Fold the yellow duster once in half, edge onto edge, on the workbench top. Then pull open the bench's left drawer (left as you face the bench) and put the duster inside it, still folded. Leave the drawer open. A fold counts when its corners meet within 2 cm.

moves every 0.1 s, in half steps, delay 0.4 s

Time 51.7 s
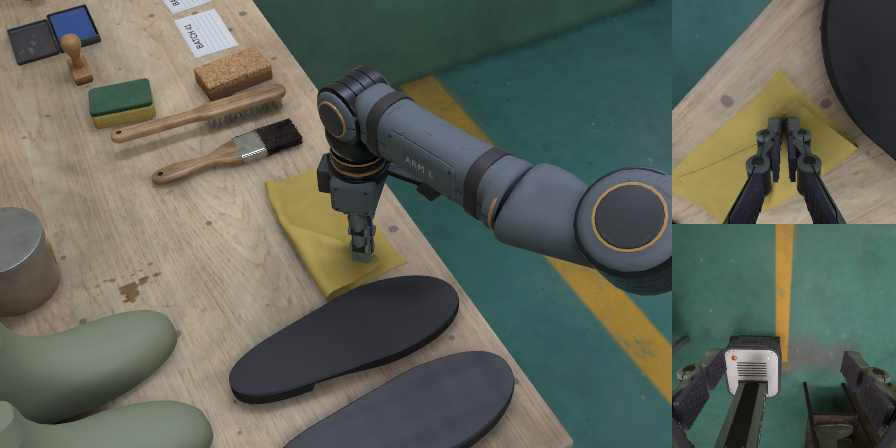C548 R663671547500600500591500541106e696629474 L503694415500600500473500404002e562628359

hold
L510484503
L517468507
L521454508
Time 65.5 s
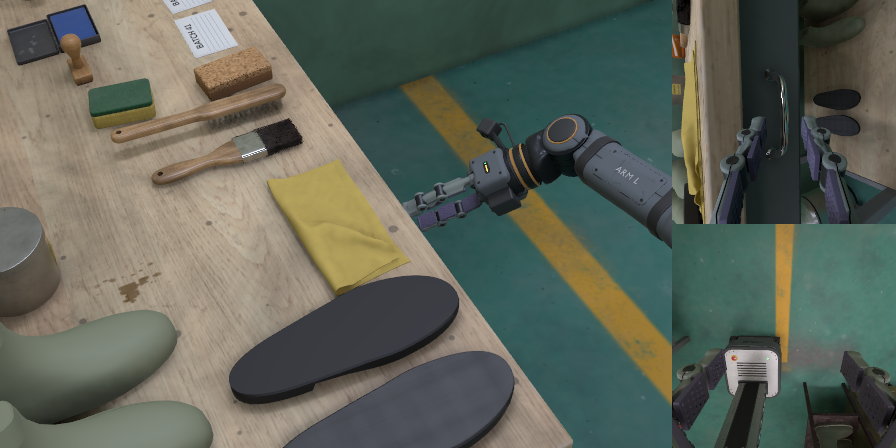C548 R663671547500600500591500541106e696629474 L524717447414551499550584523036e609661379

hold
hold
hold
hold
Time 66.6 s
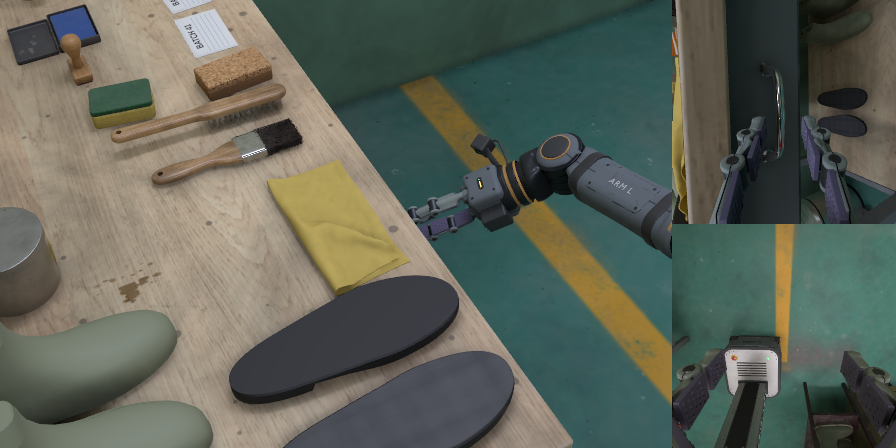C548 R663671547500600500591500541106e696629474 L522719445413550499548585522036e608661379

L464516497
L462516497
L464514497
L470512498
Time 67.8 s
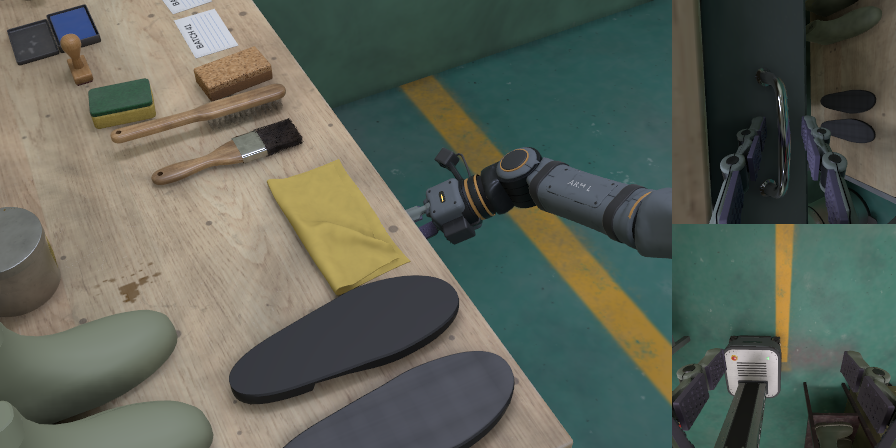C548 R663671547500600500591500541106e696629474 L510725445413550498548585522036e599657386

L502496498
hold
hold
L502498498500500500500
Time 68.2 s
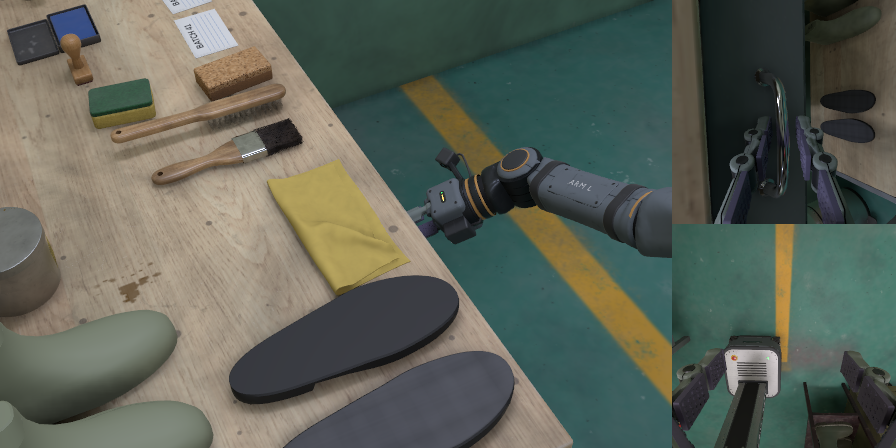C548 R663671547500600500591500541106e696629474 L510725445413550498548585522012e599657386

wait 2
L514498505
L529498510500500498500
L544498518503500490500
L556498523508500479500
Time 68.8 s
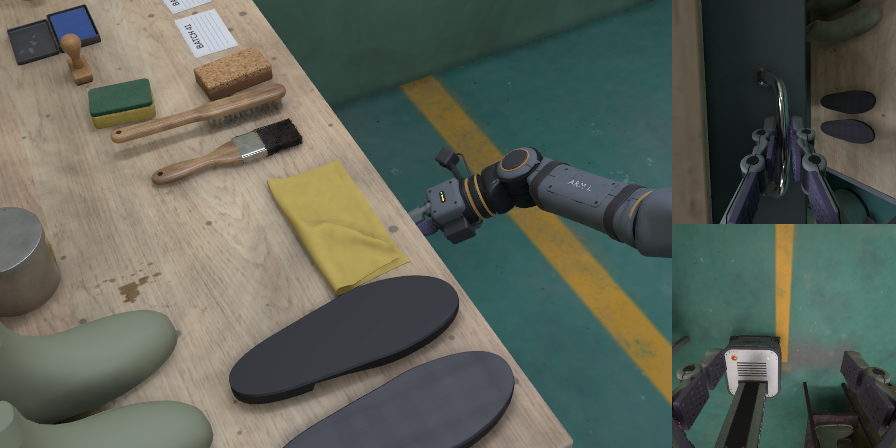C548 R663671547500600500591500541106e696629474 L509725445413550498548585522011e599657386

L564498527510500473500
R506498500 L567498529510500473500
L567498529510498471500
L567498529512498471500
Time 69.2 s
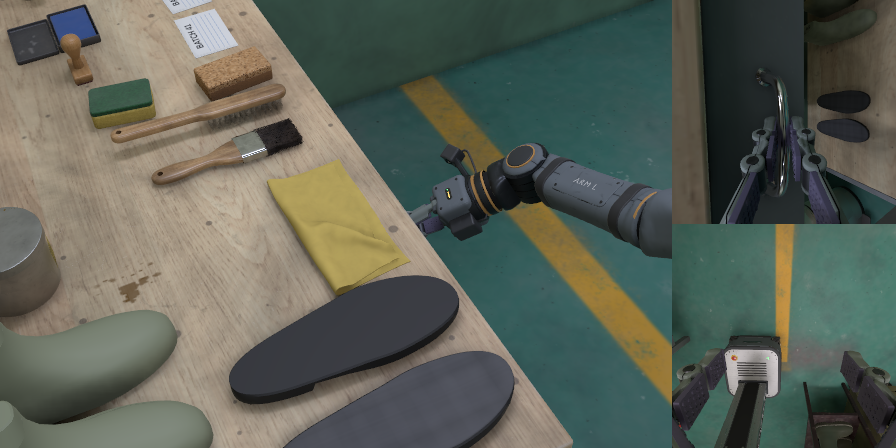C548 R662670546500600500591500542106e696629474 L515725447416554499552581525011e602658385

R502498496 L571498530512500469500
L575500534512500469500
L579500536512500469500
L581500535510500469500
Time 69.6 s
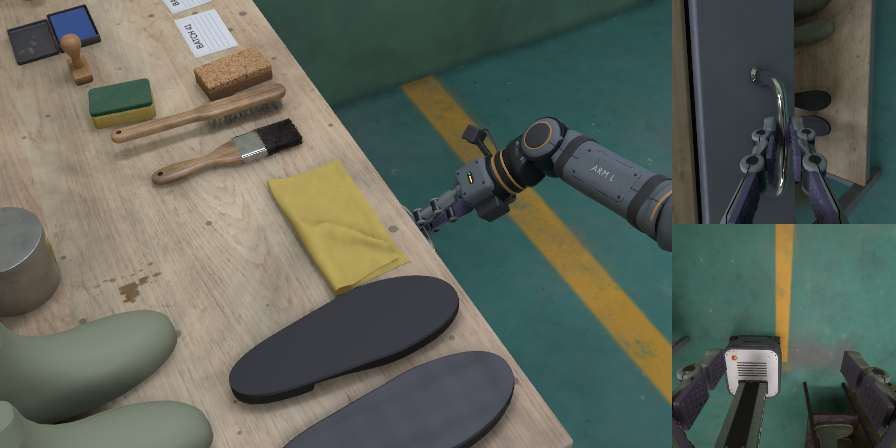C548 R663670547500600500591500541106e696629474 L529724454429570503567567532011e606660383

L581500536510500469500
R502498500 L577502534510500469500
L575502532510500471500
L573502530508500473500
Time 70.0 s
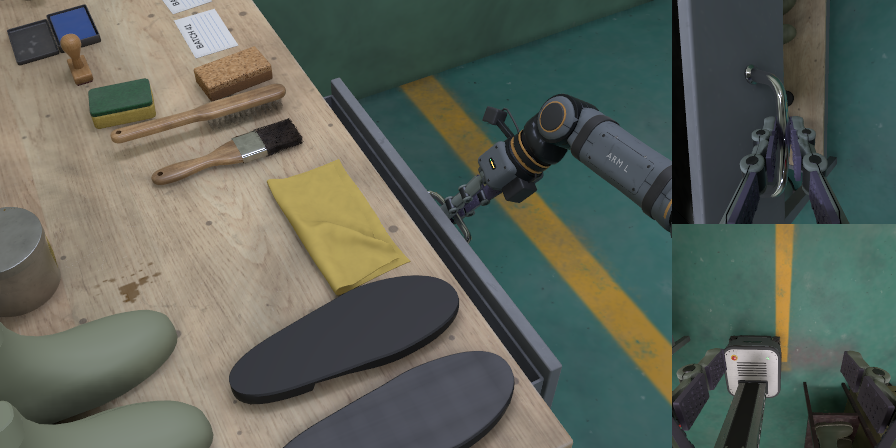C548 R663671546500600500591500542106e696629474 L543724460444582508578550537012e610661384

L569502530506500475500
L564502527506502475500
L558502525506502479500
L552502522505502484500
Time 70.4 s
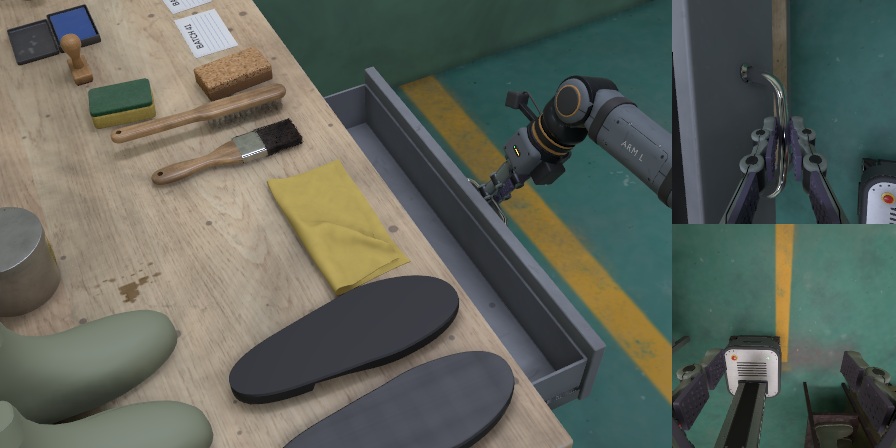C548 R663670547500600500591500541106e696629474 L557724466458590513585534540012e614661385

L546502518
L539502515
L525500510
hold
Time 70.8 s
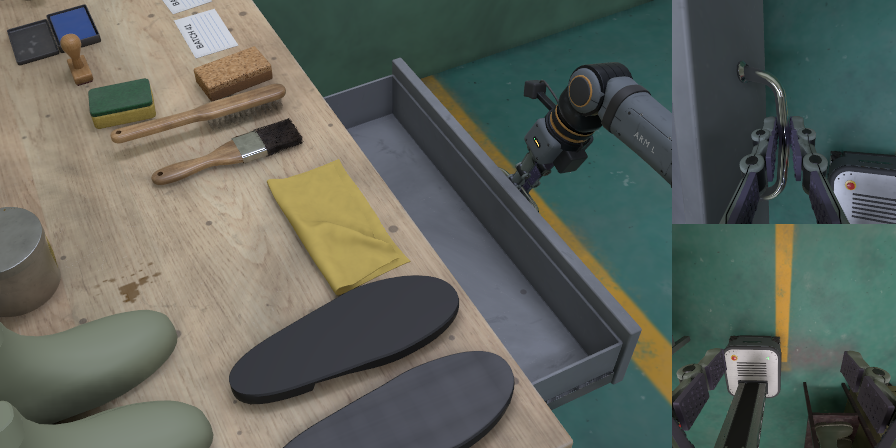C548 R663670547500600500591500541106e696629474 L566724471468593517588523541012e618661387

hold
hold
L500500498500500498518
hold
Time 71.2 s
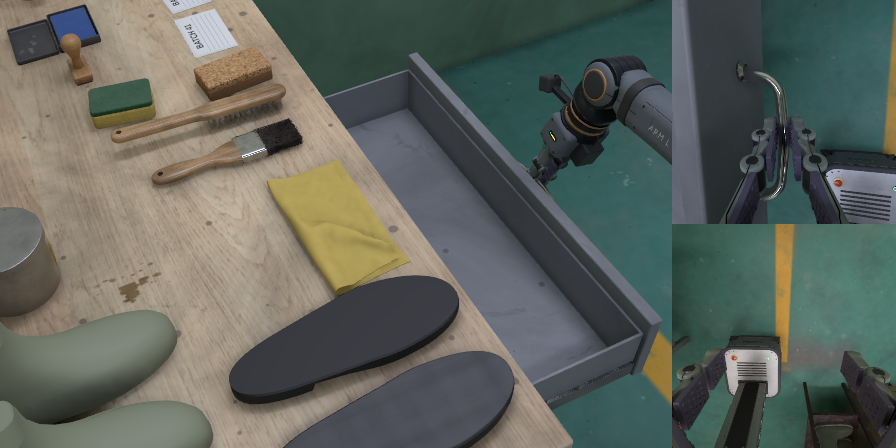C548 R663670547500600500591500541106e696629474 L571724473469594517589522541011e621661389

L500500498
hold
L500496498
L502482498
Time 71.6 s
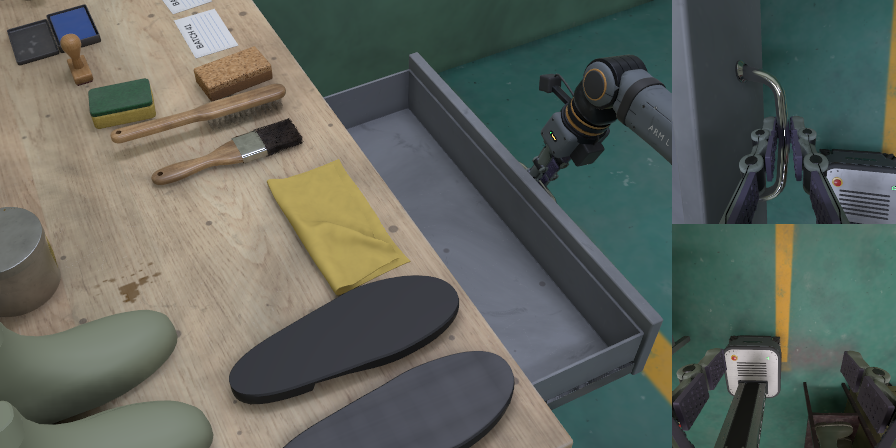C548 R663671547500600500591500541106e696629474 L571725473470594517589521541027e621661389

L504466498
L508446495
L509430493
L503414488500496498500
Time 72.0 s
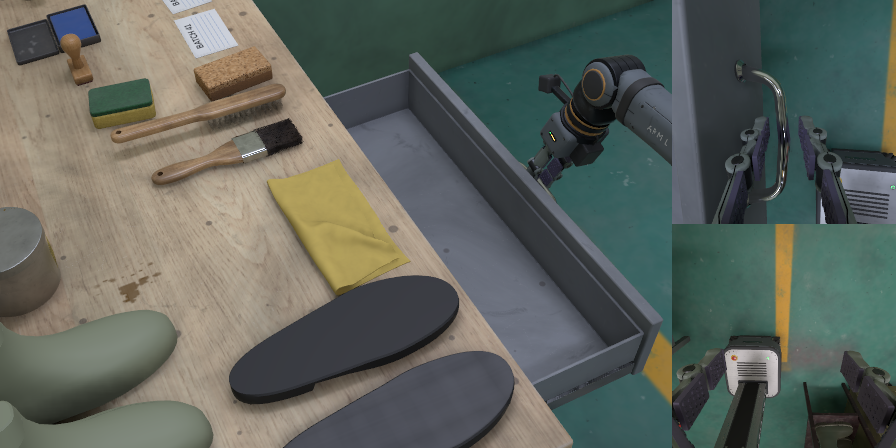C548 R663670547500600500591500541106e696629474 L571723473470594517589521541030e621661389

L494408480499490492500
L477416468501480486500
L465428459502472480500
L454436452502468478500
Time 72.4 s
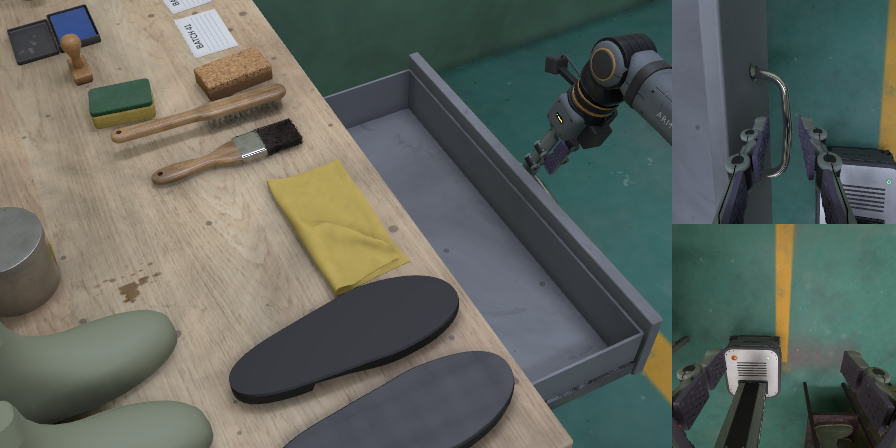C548 R663671547500600500591500542106e696629474 L572711472471594517589520542030e623661388

L450440450502466476500
L448446448502464478500
L445454446500462480500
L445462446499462486500
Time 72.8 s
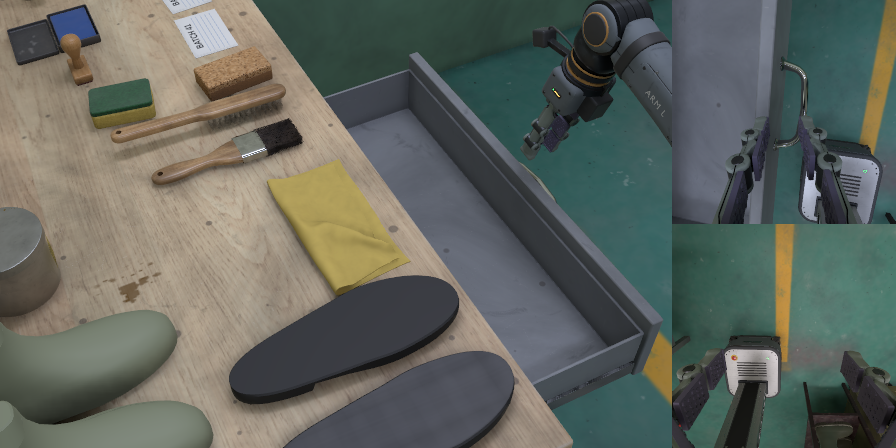C548 R663671547500600500591500541106e696629474 L567697465479597514583510555030e611661384

L445468446497460490500
L443474444498458494500
L443478442498458496500
L443482442498458496500
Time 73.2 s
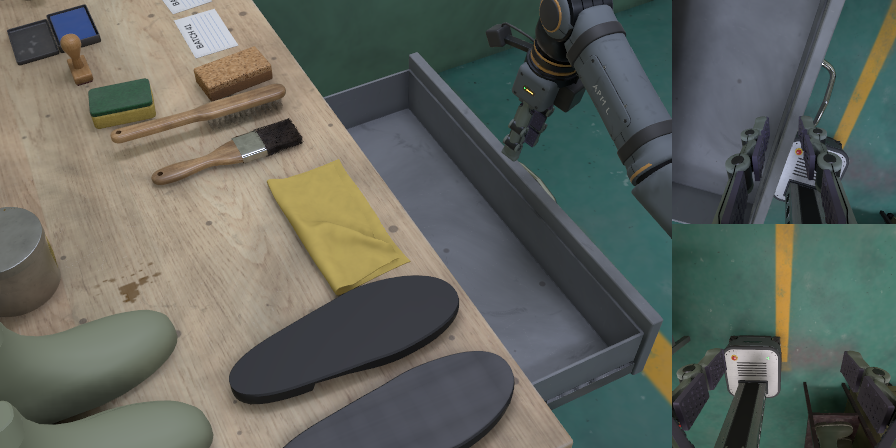C548 R663670547500600500591500541106e696629474 L555688455488599511566500575030e592656376

L443484442498460496500
L441484445498460496500
L441486445498460494500
L441488447498458494500
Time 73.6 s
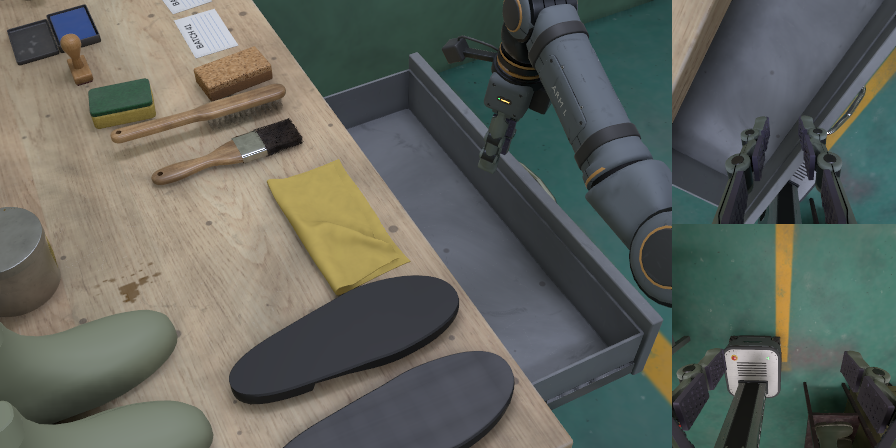C548 R663670547500600500591500542106e696629474 L544684444489599506542499591029e578647367

L441490447498458496500
L439494447498460496500
L438500449500460496500
L434504451502460494500
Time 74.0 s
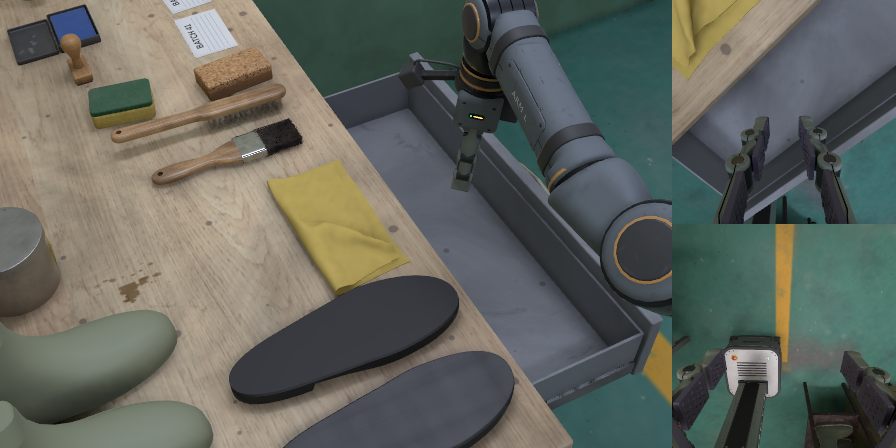C548 R663670547500600500591500541106e696629474 L532682434492600502516500599030e568636359

L432510453502460494500
L432512455502462494500
L436514459502464494500
L447512464500468496500
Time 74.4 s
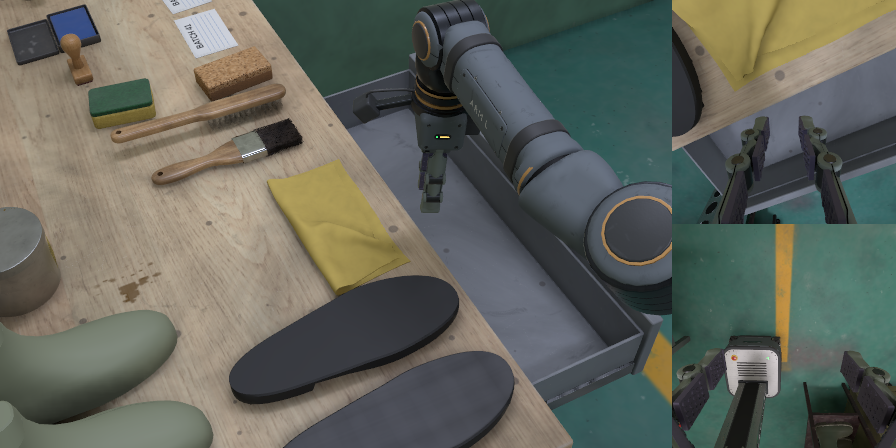C548 R663670547500600500591500541106e696629474 L520683425495600499490500599030e562627354

L458510471500474498500
L470508478500480498500
L479504486500486500500
hold
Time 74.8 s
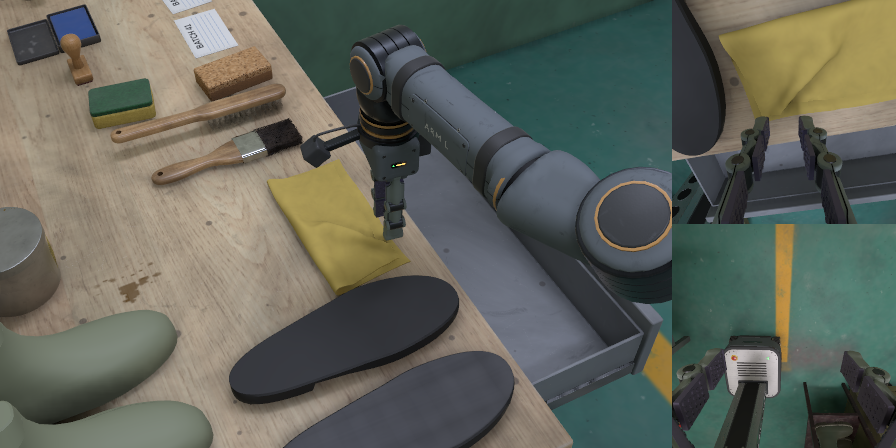C548 R663670547500600500591500542106e696629474 L508686419500600500469500595030e560625356

L498498496
hold
L504498498500500500500
L504496498
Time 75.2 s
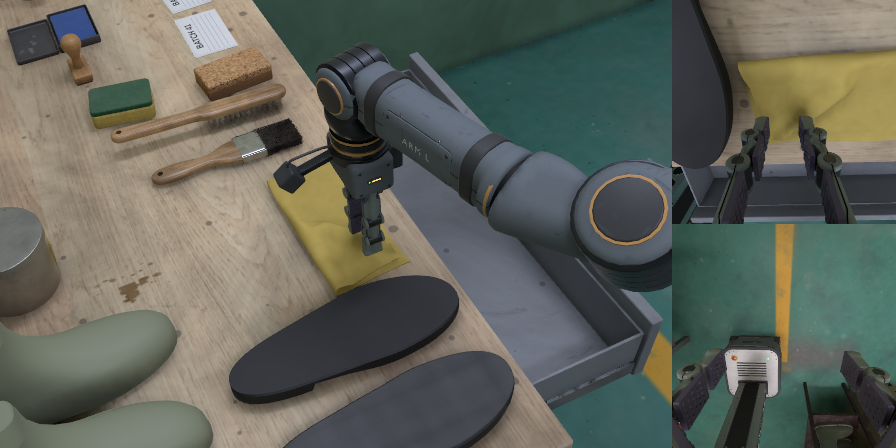C548 R663670547500600500591500542106e697629474 L503687416501600500459501591030e560625358

hold
L504498500500502502505
L506500503498502506500
L511502507497506512513
L513504511493508517500
L515508515492510519512
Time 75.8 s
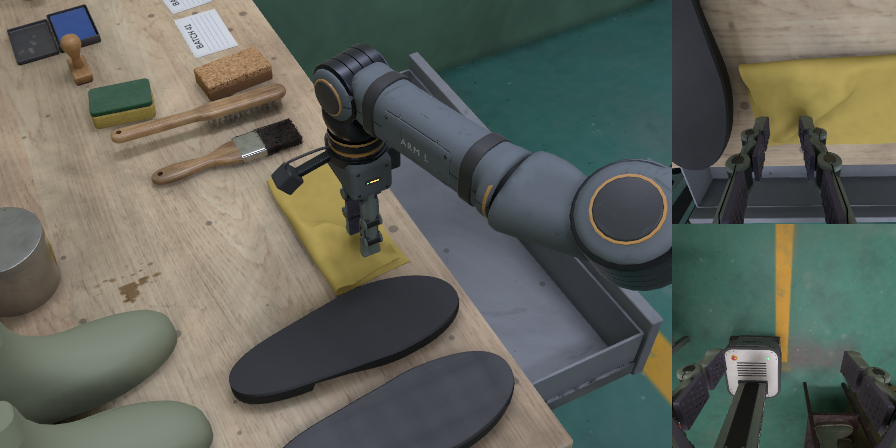C548 R663670547500600500591500541106e697629474 L503687416501600499460501592030e560625358

L518510519492510521500
L518510521492512523513
L516508519492510523500
L513506513493508519506
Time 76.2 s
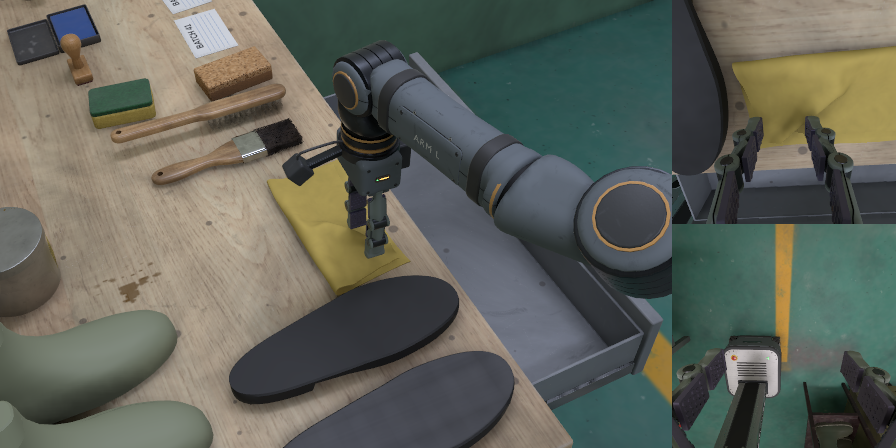C548 R663670547500600500591500541106e697629474 L505688418491600496464501593048e562627357

L511504509495506512500
hold
L504498502498502504500
hold
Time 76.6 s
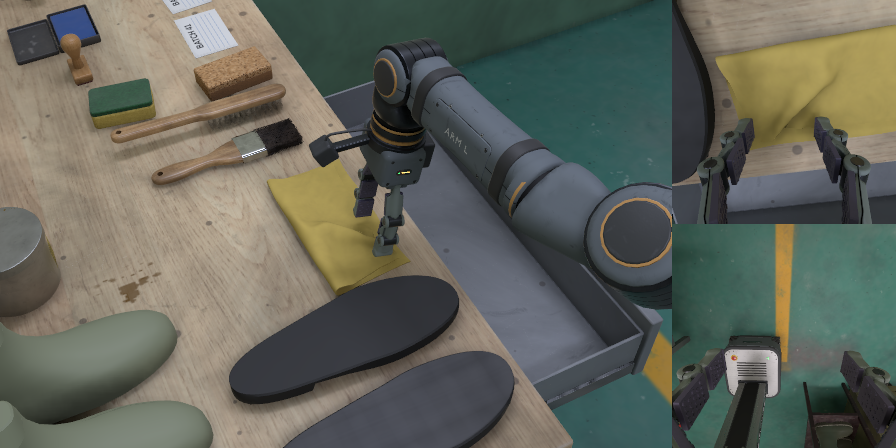C548 R663670547500600500591500541106e696629474 L507691422477597492470501595064e565633358

hold
hold
hold
hold
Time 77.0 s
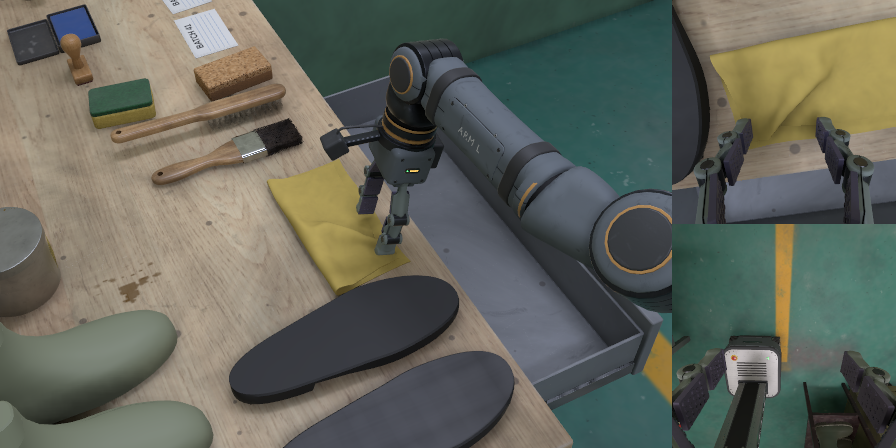C548 R663670547500600500591500541106e696629474 L508691423474596491472501596064e567634359

L506496500
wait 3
L502498498
L502502498
L500506498
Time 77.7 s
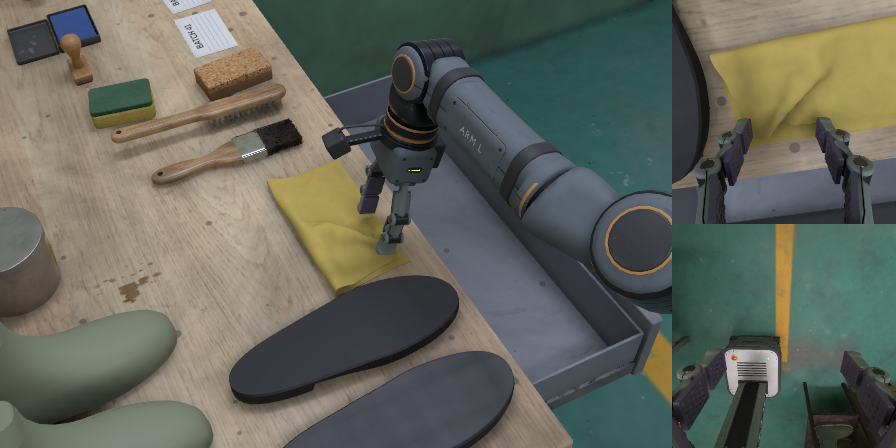C548 R663670547500600500591500541106e696629474 L508691423474596491472501596064e567634359

L500510498502500500500
L502510498
L504510498
L504508498500500500500
L502508498
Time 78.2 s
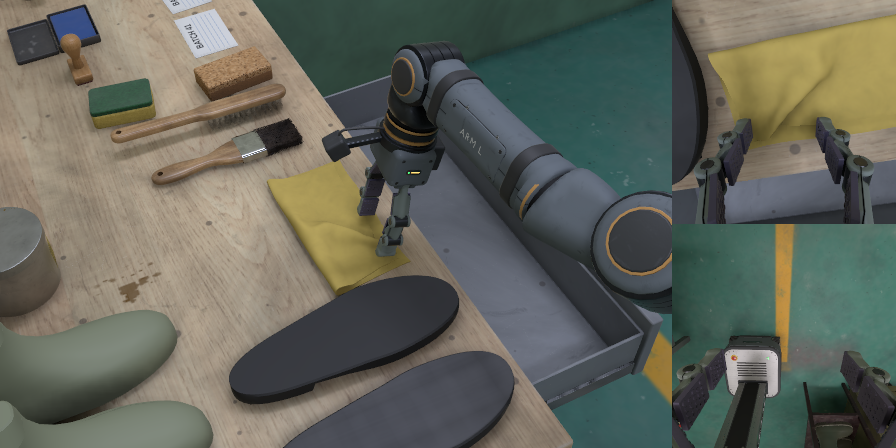C548 R663670547500600500591500541106e696629474 L508693423474596491472501596064e567635359

L502508498
L502496498
hold
hold
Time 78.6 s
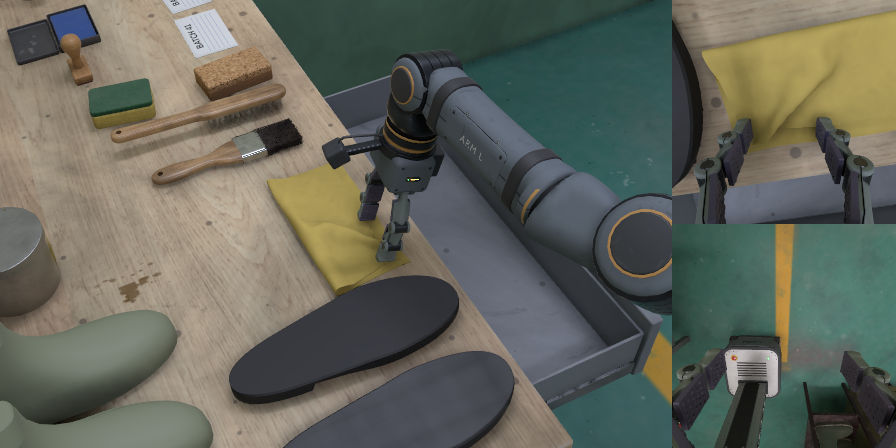C548 R663670547500600500591500541106e696629474 L508695423474596491472501596064e568636359

hold
hold
hold
L502500498
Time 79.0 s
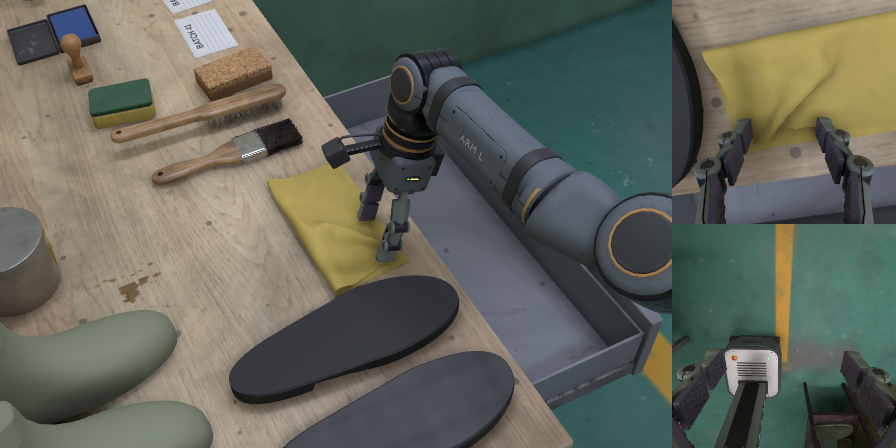C548 R663671547500600500591500541106e696629474 L508694423474596491472501596064e568636359

L502502498
hold
hold
hold
L502502500500500500500
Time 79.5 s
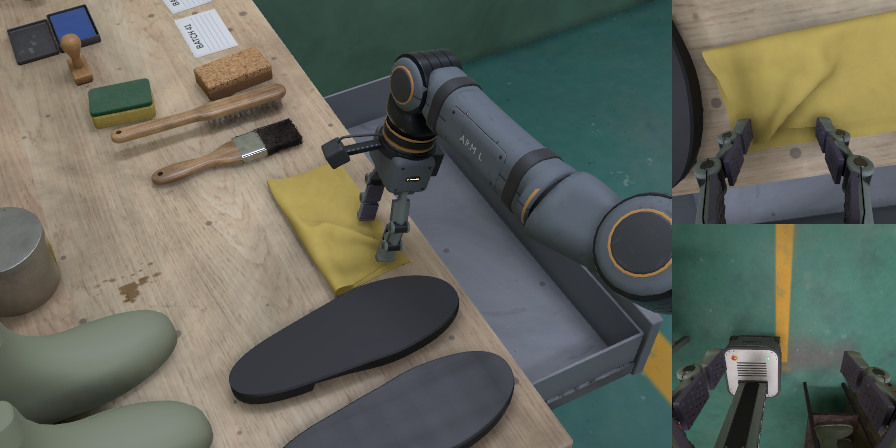C548 R663670547500600500591500541106e696629474 L508695423474596491472501596064e568636359

L504502500498500500500
L504504498498498500500
L504504496500496500505
L505506494500496500500
L505506492500496500508
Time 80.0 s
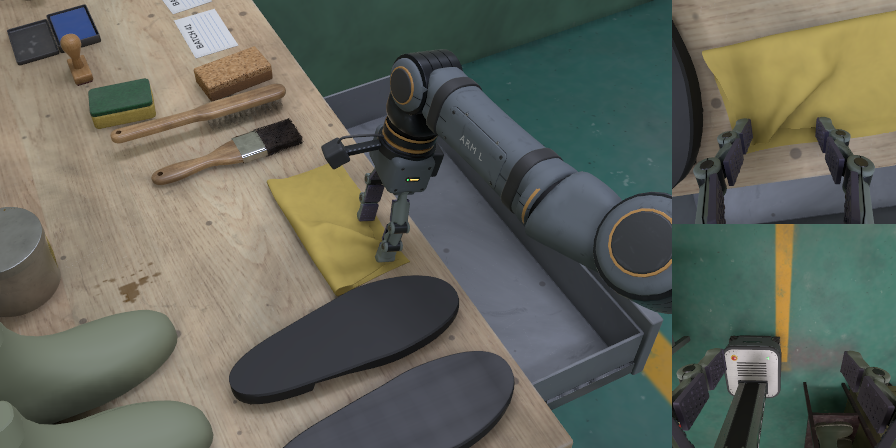C548 R663670547500600500591500541106e696629474 L508695423474596491472501596064e568636360

L505506492500496500500
L505504494500494500504
L507504491
L505504494500496498500
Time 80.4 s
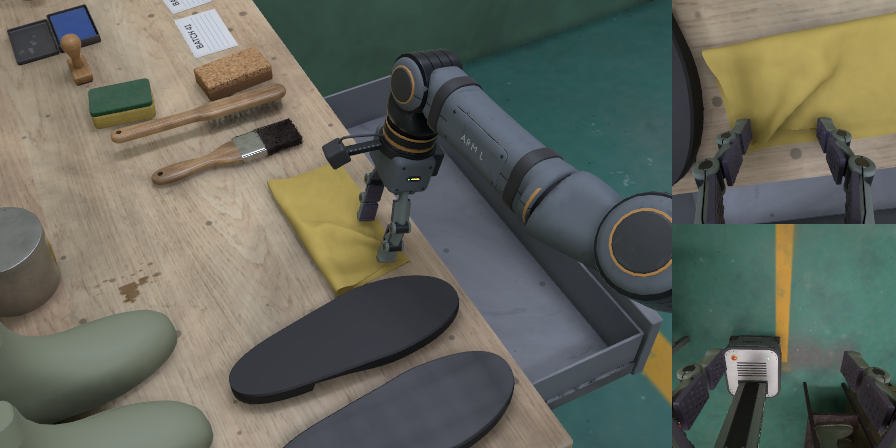C548 R663670547500600500591500542106e696629474 L508695422474596490469501595072e568636360

hold
hold
hold
L504502496
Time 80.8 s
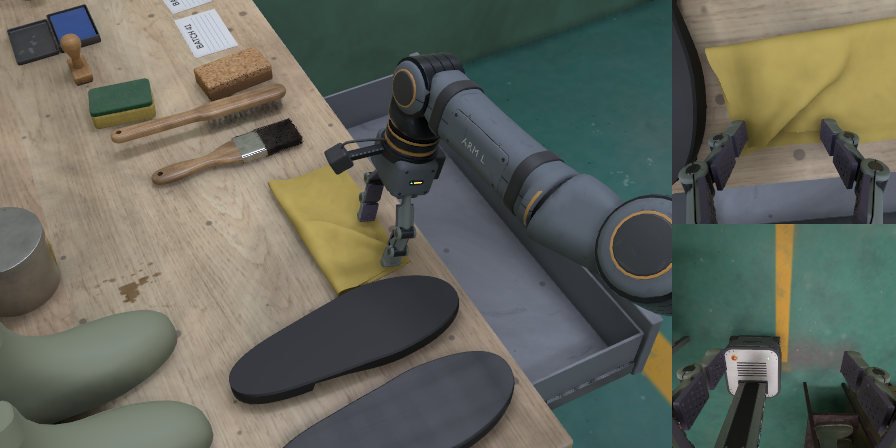C548 R663670547500600500591500541106e696629474 L509695421474596490467501594077e568636359

L504496496
L504486496
L502474496
L502464496500498500490
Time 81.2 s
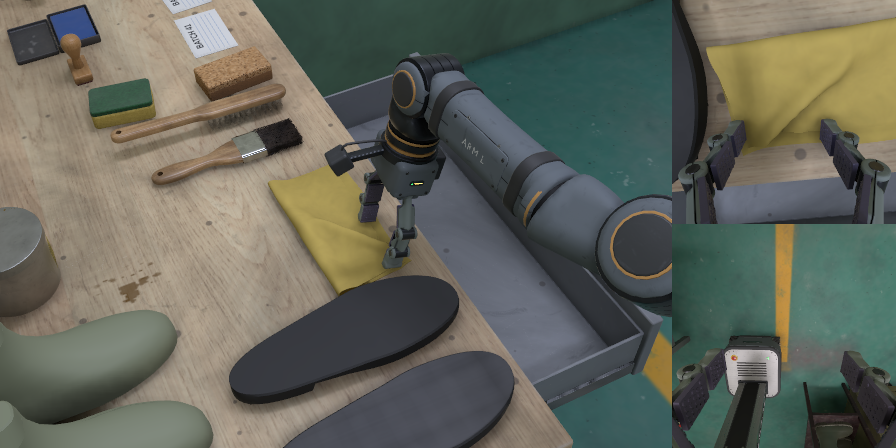C548 R663670547500600500591500541106e696629474 L509695421475596490466501594077e568636359

L499468492503498494489
L495476486507496485471
L488484481510494477500
L486486479512492475468
